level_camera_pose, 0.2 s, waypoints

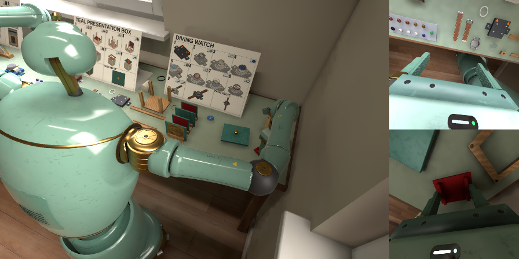R 317 722 529, 0 100 0, 85 0 52, 67. L -563 540 811, 0 100 0, 91 0 -42, 110. Base. Camera 749, 1 76 65, 100 -2 0
R579681382500600500585500552067 L359635453500600500591500458110 B500500500

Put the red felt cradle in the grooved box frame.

R579676383500600500586500551057
